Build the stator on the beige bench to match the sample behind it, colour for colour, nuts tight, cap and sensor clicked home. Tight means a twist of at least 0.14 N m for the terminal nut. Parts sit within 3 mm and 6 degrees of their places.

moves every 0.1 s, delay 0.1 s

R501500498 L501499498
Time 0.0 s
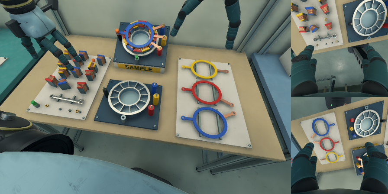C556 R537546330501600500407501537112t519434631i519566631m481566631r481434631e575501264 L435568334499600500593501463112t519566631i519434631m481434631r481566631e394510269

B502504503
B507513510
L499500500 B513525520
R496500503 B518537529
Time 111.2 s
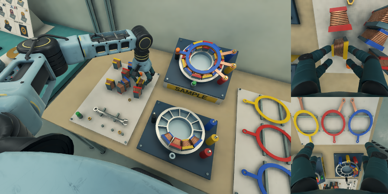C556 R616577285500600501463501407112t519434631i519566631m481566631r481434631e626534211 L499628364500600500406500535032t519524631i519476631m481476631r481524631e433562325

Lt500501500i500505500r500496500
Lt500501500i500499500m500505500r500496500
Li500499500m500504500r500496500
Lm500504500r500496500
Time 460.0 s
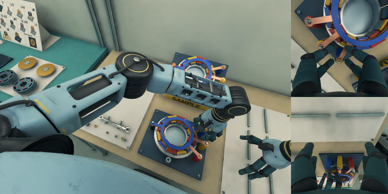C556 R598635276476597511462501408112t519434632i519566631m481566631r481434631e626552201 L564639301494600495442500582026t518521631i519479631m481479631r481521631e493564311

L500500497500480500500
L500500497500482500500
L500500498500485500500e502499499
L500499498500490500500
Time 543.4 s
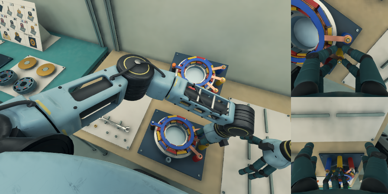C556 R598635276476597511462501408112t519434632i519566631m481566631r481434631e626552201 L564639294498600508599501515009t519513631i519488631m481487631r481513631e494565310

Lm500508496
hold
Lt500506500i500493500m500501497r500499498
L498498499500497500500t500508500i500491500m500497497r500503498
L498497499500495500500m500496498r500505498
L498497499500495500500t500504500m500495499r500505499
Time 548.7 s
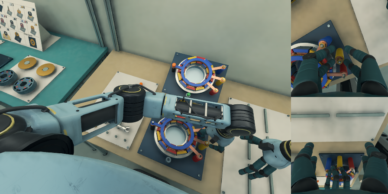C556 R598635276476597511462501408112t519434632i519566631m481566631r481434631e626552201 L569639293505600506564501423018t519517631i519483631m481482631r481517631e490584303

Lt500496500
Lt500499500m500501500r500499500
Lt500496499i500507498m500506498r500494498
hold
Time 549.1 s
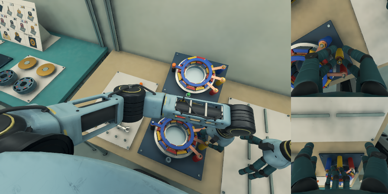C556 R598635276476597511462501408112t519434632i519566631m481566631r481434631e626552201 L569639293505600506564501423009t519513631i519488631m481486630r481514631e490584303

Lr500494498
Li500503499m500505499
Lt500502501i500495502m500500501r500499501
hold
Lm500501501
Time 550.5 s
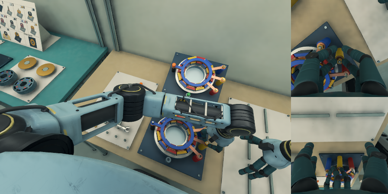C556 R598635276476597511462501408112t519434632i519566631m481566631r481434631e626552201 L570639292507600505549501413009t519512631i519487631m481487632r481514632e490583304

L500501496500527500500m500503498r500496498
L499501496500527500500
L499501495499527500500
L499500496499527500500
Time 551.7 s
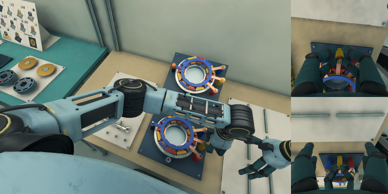C556 R598635276476597511462501408112t519434632i519566631m481566631r481434631e626552202 L570640288507600498463501407009t519512631i519487631m481487631r481513631e490580306

L497499496500527500500
L497500496499527500500
L497500496499527500500m500504499
L496500496500527500500r500495498
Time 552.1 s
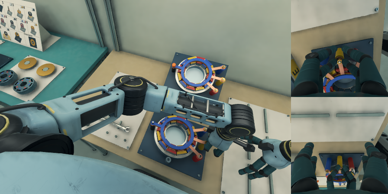C556 R598635276476597511462501408112t519434632i519566631m481566631r481434631e626552202 L570640287507600496441501420009t519512631i519487631m481487631r481513631e491578306

L496499496500527500500
L495499497500527500500
L495499497500528500500
L495498497500528500500m500505499r500494498
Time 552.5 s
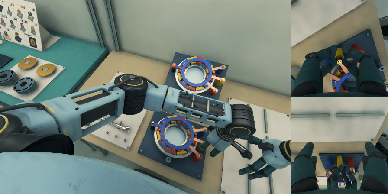C556 R598635276476597511462501408112t519434632i519566631m481566631r481434631e626552202 L569640286505600494418501443009t519512631i519487631m481487631r481513631e491577307

L495498497500527500500
L495498498500527500500
L495498498500527500500e502494502
L494499498500527500500e502493502
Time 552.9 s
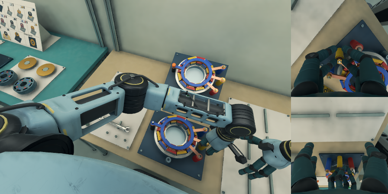C556 R598635276476597511462501408112t519434632i519566631m481566631r481434631e626552201 L567639285503600493405500470009t519512631i519487631m481487632r481513631e491576307

L494499499500527500500
L494499499500527500500
L495499500500528500500m500505498r500494497
L495499500500528500500
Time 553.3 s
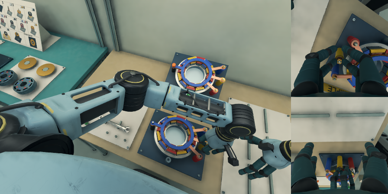C556 R598635276476597511462501408112t519434632i519566631m481566631r481434631e626552201 L566639285501600492400501499009t519512631i519487631m481487632r481513631e491575308

L495499500500528500500
L494500500500527500500r500493497
L494500501500527500500m500505498
L494499501500527500500r500493498
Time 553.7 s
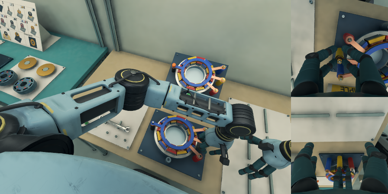C556 R598635276476597511462501408112t519434632i519566631m481566631r481434631e626552202 L565639285498600492404501528009t519512631i519487631m481487632r481513631e492574308

L495499501500527500500m500505497
L495499502500527500500
L495499502500527500500m500506497
L496499502500527500500
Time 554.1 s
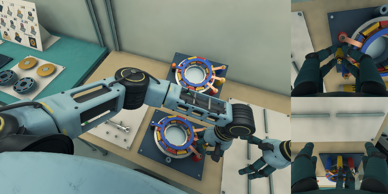C556 R598635276476597511462501408112t519434632i519566631m481566631r481434631e626552202 L563639285496600493416501555009t519512631i519487631m481487631r481512631e492573308

L496500502500527500500
L496500502500528500500m500506498e503493500
L496500502500528500500
L496500503500527500500
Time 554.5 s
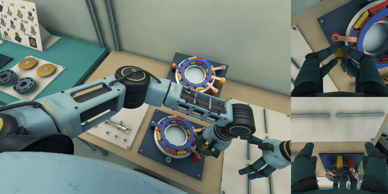C556 R598635276476597511462501408112t519434632i519566631m481566631r481434631e626552202 L562640286494600494436501577009t519512631i519487631m481487631r481513631e492572309

L497500503500527500500
L497500503500527500500
L497500503500527500500
L497500503500527500500m500506499
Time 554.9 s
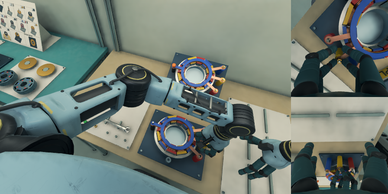C556 R598635276476597511462501408112t519434632i519566631m481566631r481434631e626553202 L561640287493600496461501592009t519512631i519487631m481487631r481513631e493571309

L497501504500527500500
L497501504500528500500
L498501504500528500500
L498500504501528500500
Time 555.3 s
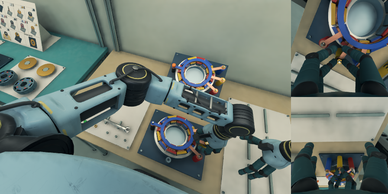C556 R598636276476597511462501408112t519434632i519566631m481566631r481434631e626553202 L561640289492600498490501600009t519512631i519487631m481487631r481513631e493570309

L499500504501527500500
L499500503500527500500
L499500503500527500500
L499500503500527500500e502494501
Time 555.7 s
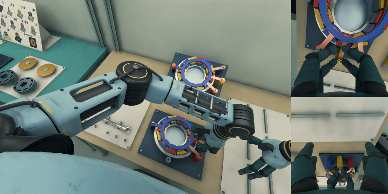C556 R598635276476597511462501408112t519434632i519566631m481566631r481434631e626553202 L561640290492600501520501598009t519512631i519487631m481487631r481513631e493569309

L500500504500527500500m500506498
L501500504500527500500
L501500504500527500500
L501499504500527500500m500506497
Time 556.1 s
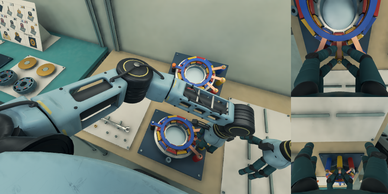C556 R598635276476597511462501408112t519434632i519566631m481566631r481434631e626552202 L561640291492600503547501588009t519512631i519487631m481487631r481513631e494567310

L501499504500527500500
L502500503500527500500m500507497
L502500503500527499500
L502500503500528499500
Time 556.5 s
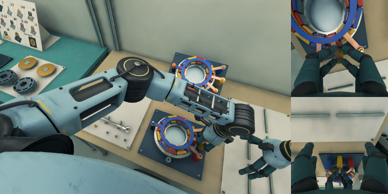C556 R598635276476597511462501408112t519434632i519566631m481566631r481434631e626552202 L562640293493600505571501571009t519512631i519487631m481487631r481512631e494566310

L502499503500528499500
L502499502501527500500
L502499502501527500500r500495498
L502499502501527500500e502494500
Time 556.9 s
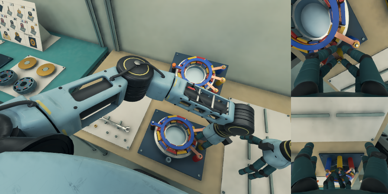C556 R598635276476597511462501408112t519434632i519566631m481566631r481434631e626552202 L563639294495600507588501547009t519512631i519487631m481487631r481512631e494565310

L502499502500525500500
L501499501500520500500m500508497
L500499500500513500500
hold
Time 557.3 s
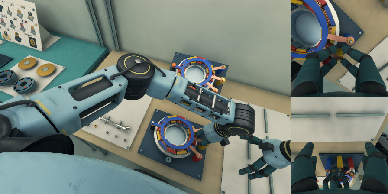C556 R598635276476597511462501408112t519434632i519566631m481566631r481434631e626552202 L564639294497600508597501525009t519512631i519487631m481487631r481512631e494564310

hold
Lm500508498
Lr500495498
hold
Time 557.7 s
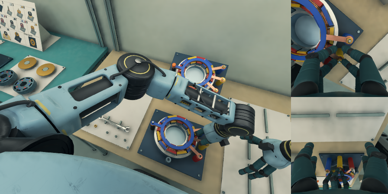C556 R598635276476597511462501408112t519434632i519566631m481566631r481434631e626552201 L564639294497600508597501522009t519512631i519487631m481488631r481513631e494564310

hold
L499498500500498500500t500509500i500492500m500498498r500504499
L498498499500495500500m500496498r500506499
Lm500495498r500507499
L498498499i500496500m500494500r500506500
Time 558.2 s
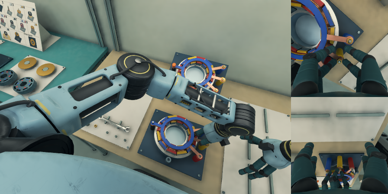C556 R598635276476597511462501408112t519434632i519566631m481566631r481434631e626552201 L564639294497600508597501526023t519520631i519481631m481485630r481517630e494564310

Lm500494501r500504501
hold
hold
Lm500499501
L499499499500499499500
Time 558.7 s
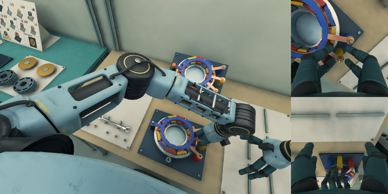C556 R598635276476597511462501408112t519434632i519566631m481566631r481434631e626552201 L564639294497600508596501527026t519521631i519479631m481479631r481521631e494564310

L498498499500495499500
L497497499500490500500
L496496498500481500500
L495496497500472500500
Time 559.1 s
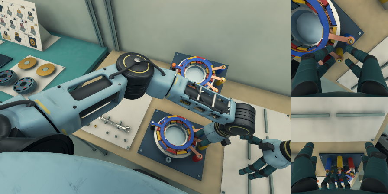C556 R598635276476597511462501408112t519434632i519566631m481566631r481434631e626552201 L564638294496600507594501535026t519521631i519479631m481479631r481521631e494564310

L494497496500460500500
L493498495500451500500e501503498
L493499493500441500500e501504498
L493499491500434500500
